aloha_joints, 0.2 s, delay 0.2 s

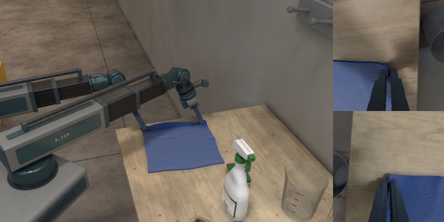R joints 19 113 100 -14 -70 -147, 690 -445 28, 25 -32 -91, -76 -65 3, 5. L joints -37 60 97 13 -69 -14, 536 -255 28, 16 -38 -91, 76 64 -13, 6. Torso joints 657. Camera -426 -913 880, 72 41 -56, 49 -87 -1
[-0.644, 0.060, 0.097, 0.220, -1.206, -0.236, 0.08, 0.328, 0.113, 0.100, -0.244, -1.224, -2.570, 0.06, 0.657]

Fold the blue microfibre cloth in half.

[-0.655, 0.033, 0.070, 0.434, -0.992, -0.313, 0.01, 0.335, 0.077, 0.065, -0.442, -0.996, -2.489, 0.00, 0.658]
